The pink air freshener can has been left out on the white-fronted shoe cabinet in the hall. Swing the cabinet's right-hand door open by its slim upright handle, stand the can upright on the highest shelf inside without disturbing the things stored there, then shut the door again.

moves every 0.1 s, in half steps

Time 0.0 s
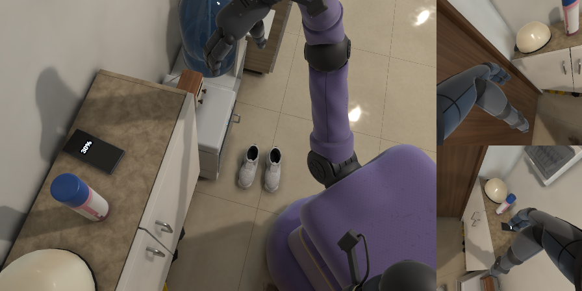C568 R509629342499600500413500451082t517489604i526592607m507592607e559651362 L531647235500600500587500549082t517511604i526408607m507408607e593654208

R504498500 L504498500
R503498498 L503498498
hold
Re499498505 Le499496494
L503500498
Re502496515 Le497494488
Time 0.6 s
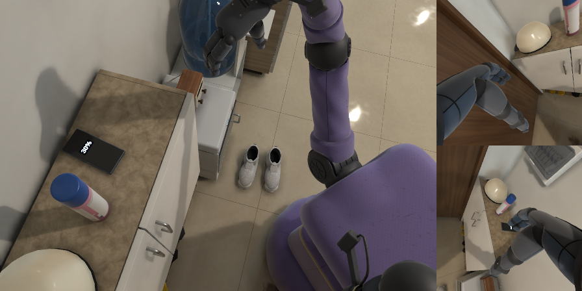C568 R509629342499600500413499451082t517489604i526592607m507592607e560651363 L531647234500600500587500550082t517511604i526408607m507408607e593653207

Re502496520 Le497492488
R502498499e503494521 Le499490487
Re503494521 Le496492486
Re503494524 L502500499e498490485
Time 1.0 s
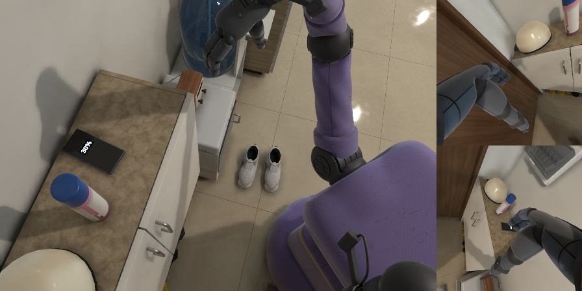C568 R509630342499600500413500451082t517489604i526592607m507592607e561650368 L531647234500600500587500550082t517511604i526408607m507408607e593651204

R503498498e504492526 Le498488485
Re505490525 Le498488485
Re505490525 Le498486485
Re504490526 Le500484484
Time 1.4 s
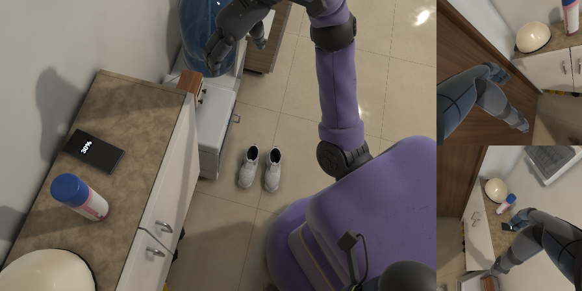C568 R509630342499600500413500451082t517489604i526592607m507592607e563647374 L531647234500600500587501550082t517511604i526408607m507408607e593647201

R503498498e505488527 Le500484484
Re505486527 Le500484484
Re502486527 Le500482484
Re502486527 L504500500e501482486
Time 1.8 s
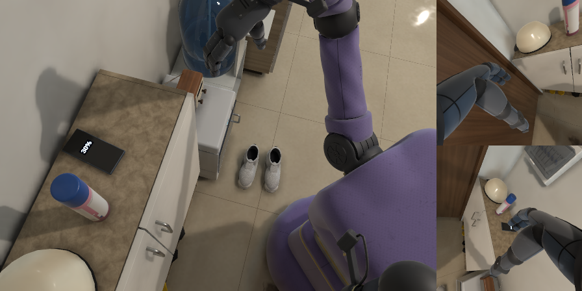C568 R509629342499600500413499451082t517489604i526592607m507592607e564645380 L531647235499600500587501550082t517511604i526408607m507408607e594643197

R503500498e504484526 Le501482486
Re504484526 Le502480487
Re503484524 Le502480487
Re502484522 Le502480487
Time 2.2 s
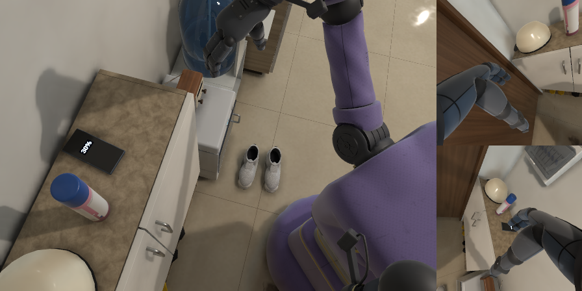C568 R509630342499600500413499451082t517489604i526592607m507592607e566641386 L531647235499600500587501550082t517511604i526408607m507408607e595638194

Re499484522 L503500498e503480489
Re501484521 Le503480489
Re501484521 Le502480492
Re500484519 Le502480492
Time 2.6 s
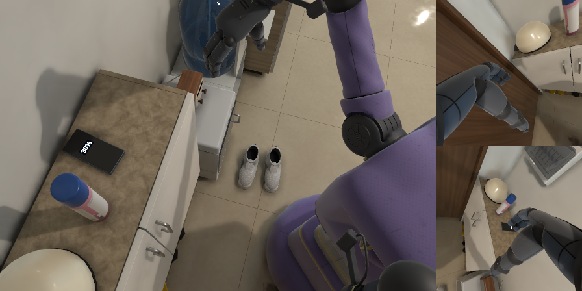C568 R509630342499600500413499451082t517489604i526592607m507592607e566638391 L531648234499600499587501550082t517511604i526408607m507408607e596633192

Re499486517 L504498500e502480492
R505498497e498486515 Le502480492
Re498486515 Le503480493
Re498486515 Le503480493
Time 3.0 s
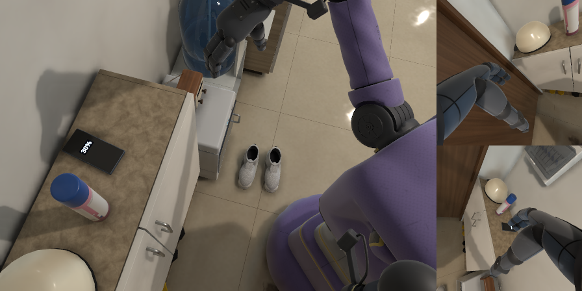C568 R509630342499600500413499451082t517489604i526592607m507592607e566635395 L531648235499600499587501550082t517511604i526408607m507408607e597629190

R504496500e497488514 L506496499e501480495
Re495488512 Le501482495
Re495490512 Le501482495
Re493490511 Le502480496
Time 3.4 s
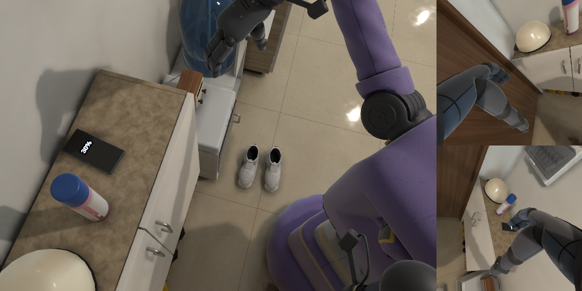C568 R509630342499600500413499451082t517489604i526592607m507592607e566633398 L531648235499600499587501550082t517511604i526408607m507408607e597624188

R503496498500498500500e493492511 Le502480496
Re492494510 Le502480496
R506496499e492496510 Le501480497
Re489498509 Le501480497
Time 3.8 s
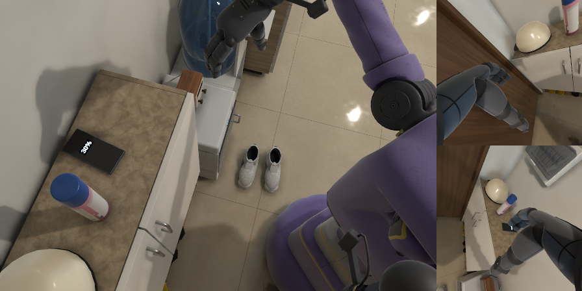C568 R509630342499600500413499450082t517489604i526592607m507592607e564632401 L531647234499600500587501550082t517511604i526408607m507408607e598619187

Re487502505 Le501480497
Re485506502 Le502482499
R503498498e483510499 Le500486500
Re479514496 Le499488498
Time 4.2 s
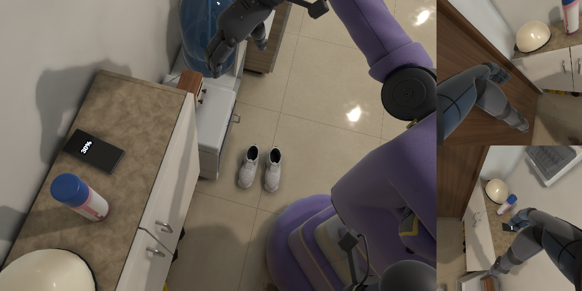C568 R509630342499600500413499451082t517489604i526592607m507592607e561634401 L531648234499600499587501550082t517511604i526408607m507408607e598615187

Re473522490 L504496500
R506496499e461534481 Le500490500
R504498500e453544472 Le500490500
R504496500e463532473 L503494498500500500500
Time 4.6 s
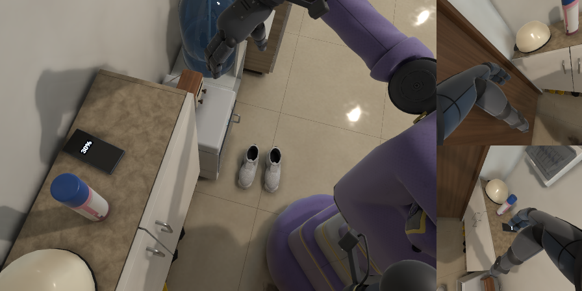C568 R509630342499600500413499451082t517489604i526592607m507592607e552641397 L531648235499600500587501550082t517511604i526408607m507408607e599613186

Re481514483
hold
hold
Re499500498 Le498498501
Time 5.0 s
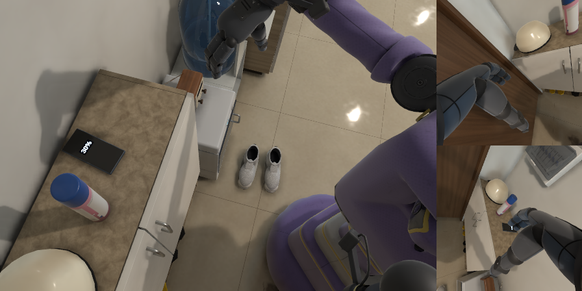C568 R509629342500600500413500451082t517489604i526592607m507592607e550643395 L531647234499600500587501550082t517511604i526408607m507408607e599612186

hold
hold
hold
hold
E500501
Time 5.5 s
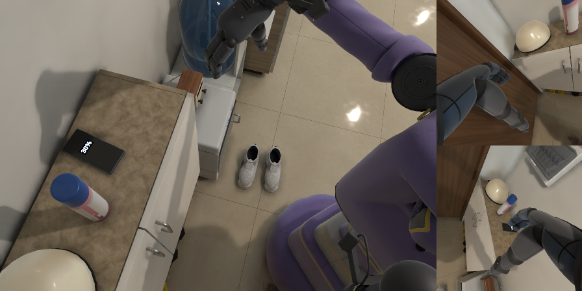C568 R509630342500600500413500451082t517489604i526592607m507592607e550644395 L531647234500600500587501550082t517511604i526408607m507408607e599612186

E508514
E522542
E539573
E550593
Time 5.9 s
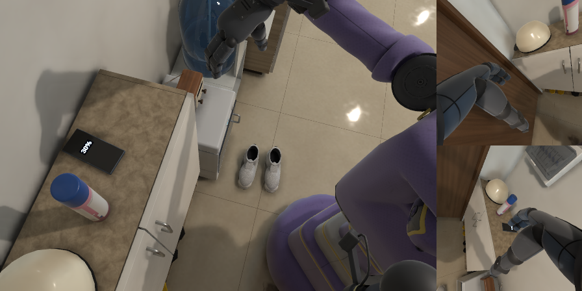C568 R509629342500600500413500451082t517489604i526592607m507592607e550644395 L531647234499600500587501550082t517511604i526408607m507408607e599611186

E550592
E538570
hold
hold
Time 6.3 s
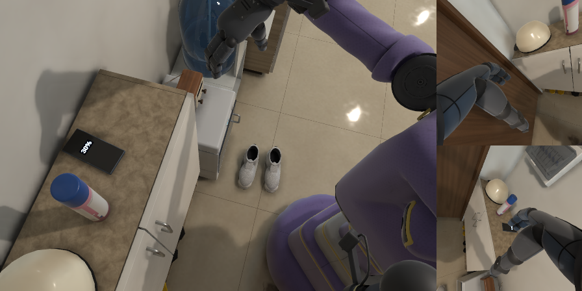C568 R509629342500600500413500451082t517489604i526592607m507592607e550644395 L531647234499600500587501550082t517511604i526408607m507408607e599611186

hold
hold
hold
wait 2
Re495504495
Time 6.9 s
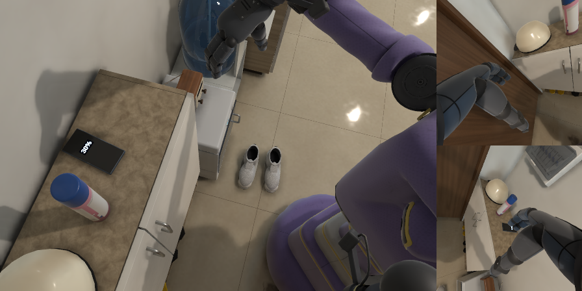C568 R509629342500600500413500451082t517489604i526592607m507592607e550644395 L531647234499600500587501550082t517511604i526408607m507408607e599611186

Re486512487
Re480516481
R503500497502500501500t500505501i500494500m500494500e477518477
R498512486505498505500t500511501i500488500m500488500e480522479
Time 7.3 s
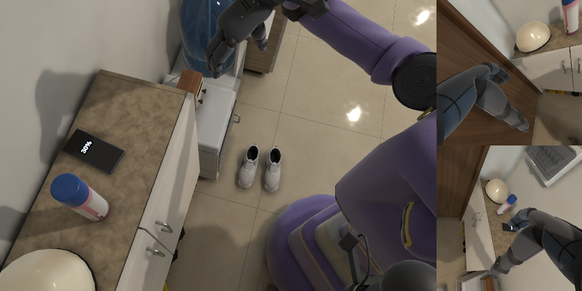C568 R509630342499600500413500451082t517490605i526591607m507591607e546647391 L531647235499600500587501550082t517511604i526408607m507408607e599612186

R494526471508496506500t500512501i500488500m500488500e485518481
R488542456513496509500t500513500i500488500m500488500
R483556445518496512500t500512500i500488500m500488500
R481566437521494515500t500513500i500488500m500488500
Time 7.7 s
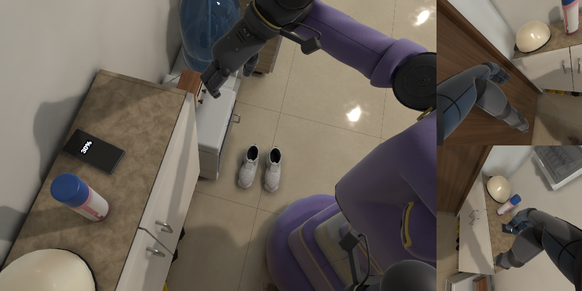C568 R505639333493599510414499448054t517505606i526576607m507576607e543651388 L531647235499600499587501550082t517511604i526408607m507408607e599612186

R480572435521492517500t500507500i500489500m500489500
R480574435519490517500t500505500i500495500m500495500
R481576437519490517500t500503500i500497500m500497500
R483578438519488517500t500499500
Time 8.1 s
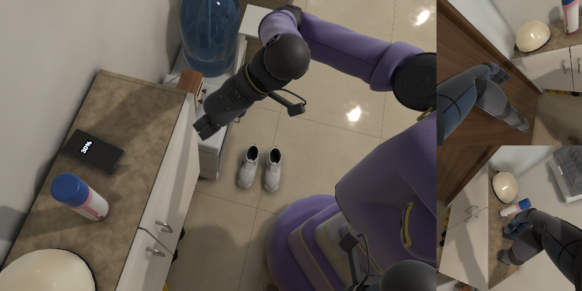C568 R499656319479595525418497443037t517513606i526566607m507566607e539658381 L531647234500600500587501550082t517511604i526408607m507408607e599612186

R484578440518486520500t500506499i500493498m500496499
R486580442516484520500t500502500i500499500m500499500
R487582445516482520500t500507499i500495499m500497499
R488584447514480519500t500499500i500502500m500502500
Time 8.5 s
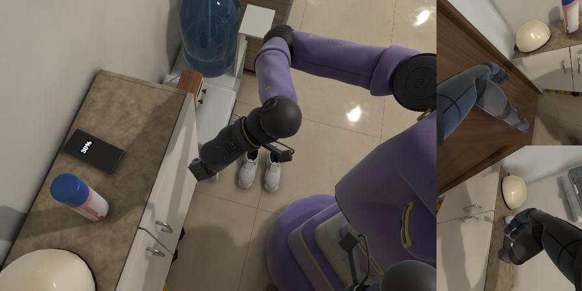C568 R494674307463586534426495433031t517517605i526563606m507563606e538667375 L531647234499600500587501550082t517511604i526408607m507408607e599612186

R489586451513478517500
R491586453511474518500
R492588455511472516500
R492590457510472514500
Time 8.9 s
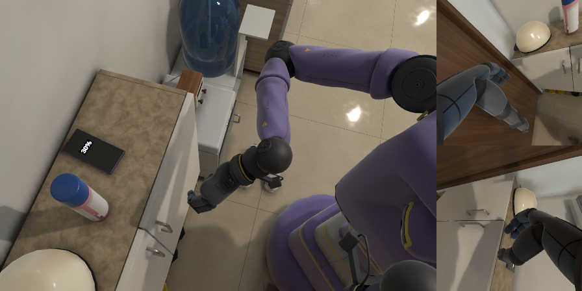C568 R491694296446577533441494420033t517516605i526565606m507565606e541676372 L531647234499600500587501550082t517511604i526408607m507408607e599612186

R493590458508470512500
R491590461507468509500
R490590463506468507500
R485590467505466505500
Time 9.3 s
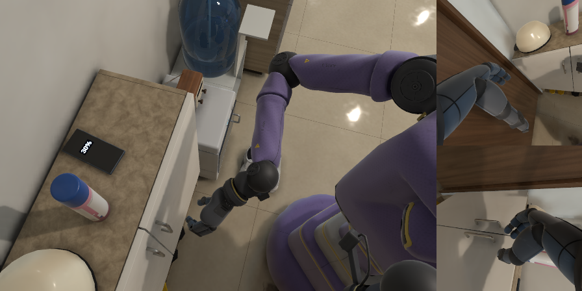C568 R487715287434571524462495408034t517515605i526565606m507565606e545683370 L531647235499600500587501550082t517511604i526408607m507408607e599612186

R481588470505466503500
R477578477504470501500
R474566482504472499500
R475544490502480499500
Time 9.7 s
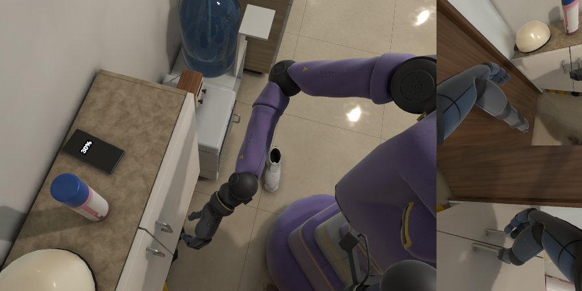C568 R483731282429570512482499402034t517515605i526565606m507565606e544686366 L531647235499600500587501550082t517511604i526408607m507408607e599612186

R481528497501488498500
R492512500499494498500
R500500500500498500500
hold
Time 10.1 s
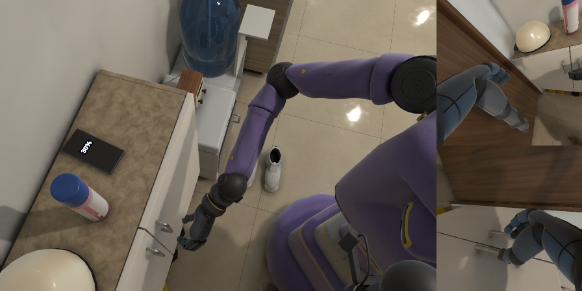C568 R479737282429571507490500400034t517515605i526565606m507565606e543685365 L531647235499600500587501550082t517511604i526408607m507408607e599612186

hold
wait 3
R504494499
hold
hold
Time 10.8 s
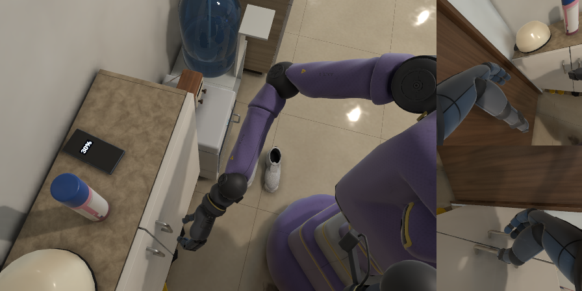C568 R479737281429571507490500400034t517515605i526565606m507565606e543685365 L531647234499600500587501550082t517511604i526408607m507408607e599612186

R504496499
hold
R496502501
R482516503
R472526504
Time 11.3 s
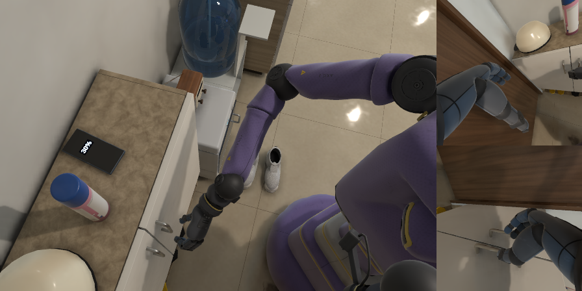C568 R476740282429571507490500400034t517515605i526565606m507565606e543685364 L531647235499600500587501550082t517511604i526408607m507408607e599611186

R467532507
R467532507t500502500i500499500
R470526504t501513498i500492498m500496499
R482516503t500504500i500498500m500499500
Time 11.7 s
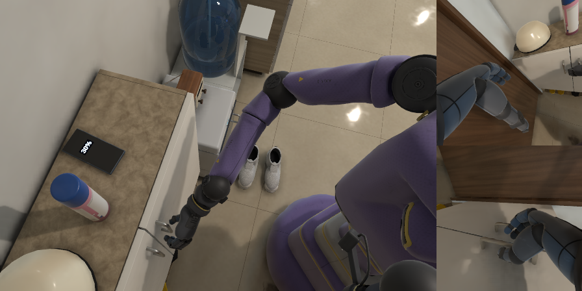C568 R469747283430571507490500400025t517521605i526562606m507562606e541686359 L531647235499600500587501550082t517511604i526408607m507408607e599612186

R494506502t501515497i500489497m500495499
R500498500t500501501i500499501m500500501
Rt501512497i500491498m500496500
Rt499493502i500498502m500498502
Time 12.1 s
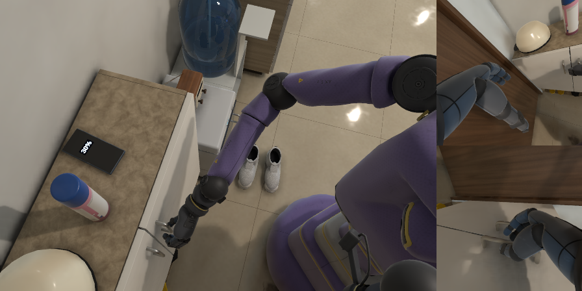C568 R468747284429571507490500400015t518527604i526558605m507558605e541686358 L531647235499600499587501550082t517511604i526408607m507408607e599611186

Ri500497501m500497501
Ri500497501m500497501
Ri500495500m500495500
Rt500499500i500495500m500495500
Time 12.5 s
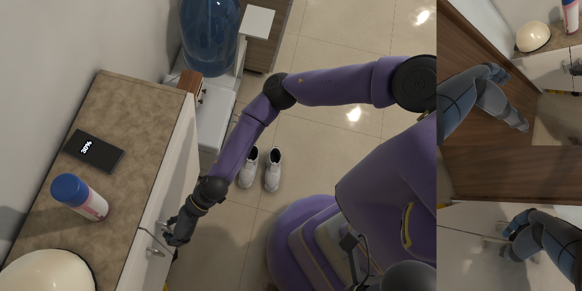C568 R468747283429571507490500400018t516520606i526554606m507554606e541686358 L531647234499600500587501550082t517511604i526408607m507408607e599611186

Ri500495500m500495500
Rt501513497i500495498m500498499
Rt500506500i500498500m500498500
Rt500505500
